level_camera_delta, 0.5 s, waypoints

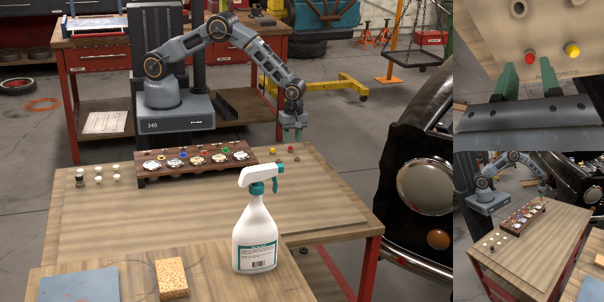R 239 775 1636, 0 100 -1, -98 0 -22, 35. Base. Camera 845, 0 45 89, 100 0 0

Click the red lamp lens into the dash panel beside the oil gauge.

R498530502501500499471 B500500500
